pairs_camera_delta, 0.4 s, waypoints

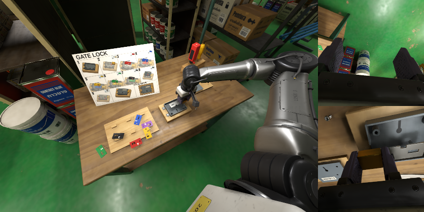R 143 -41 620, 0 53 85, -89 38 -24, 37. L -328 486 -141, 0 53 85, -77 54 -34, 94. Base. Head -39 58. Camera 582, 0 -53 -85

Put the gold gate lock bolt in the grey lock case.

R: position x=+0 y=+6 z=+8 rotation rx=+0.0 ry=+0.0 rz=+0.1 grip=-14 | L: position x=+0 y=+0 z=+0 | base forward=+0 left=+0 turn_left=+0.0
